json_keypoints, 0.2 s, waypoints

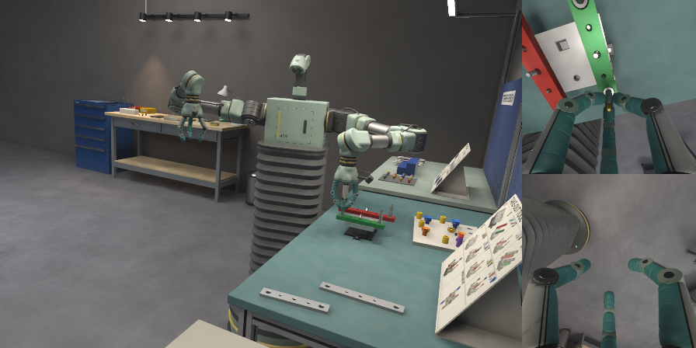R 284 -421 269, 0 0 -100, 1 -100 0, 63, tips 0 -39 147, 34 20 147, -34 20 147. L 456 260 109, 2 2 -100, 100 3 2, 12, tips 0 14 146, 13 -7 146, -11 -6 146. Base. Camera 1835 252 513, -95 -21 -23, -24 97 7
{"right": {"points": [283.8, -421.4, 389.5, 283.2, -379.9, 269.5, 284.0, -462.6, 269.4], "thumb": [0.0, -38.9, 146.8], "index": [34.5, 20.2, 147.1], "middle": [-33.9, 19.7, 146.9]}, "left": {"points": [453.3, 257.9, 228.9, 471.3, 260.2, 109.2, 439.8, 259.2, 108.6], "thumb": [0.0, 14.2, 146.4], "index": [12.6, -7.0, 145.9], "middle": [-11.0, -6.4, 145.7]}, "base": [0.0, 0.0, 0.000]}

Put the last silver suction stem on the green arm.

{"right": {"points": [283.7, -421.4, 389.5, 283.1, -380.2, 269.5, 283.9, -462.5, 269.5], "thumb": [0.0, -39.6, 146.6], "index": [34.2, 20.1, 147.1], "middle": [-33.6, 19.4, 146.8]}, "left": {"points": [454.5, 258.7, 254.7, 481.3, 261.3, 135.3, 432.6, 259.7, 134.3], "thumb": [0.0, 26.2, 146.4], "index": [22.6, -13.0, 145.9], "middle": [-22.0, -12.4, 145.7]}, "base": [-0.1, 0.3, 0.000]}
